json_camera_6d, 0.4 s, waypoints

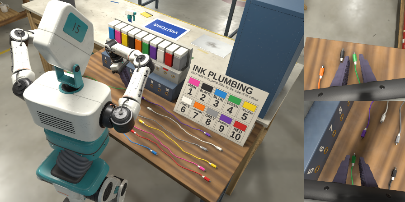R -140 -101 1578, 31 79 53, -40 62 -68, 27. L -537 -226 1691, -38 57 73, 38 -63 68, 28. Base. Camera 1071, 3 -73 -69
{"right": {"position": [-0.140, -0.101, 1.578], "rotation": [0.863, -0.005, -0.505, -0.395, 0.616, -0.682], "gripper": 0.027}, "left": {"position": [-0.537, -0.226, 1.691], "rotation": [-0.847, -0.532, -0.021, 0.377, -0.627, 0.682], "gripper": 0.028}, "base": [0.000, 0.000, 0.000]}

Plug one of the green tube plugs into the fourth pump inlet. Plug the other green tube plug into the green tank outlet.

{"right": {"position": [-0.140, -0.099, 1.580], "rotation": [0.863, -0.005, -0.504, -0.392, 0.622, -0.677], "gripper": 0.026}, "left": {"position": [-0.537, -0.225, 1.692], "rotation": [-0.848, -0.530, -0.022, 0.375, -0.628, 0.682], "gripper": 0.026}, "base": [0.000, 0.000, 0.000]}
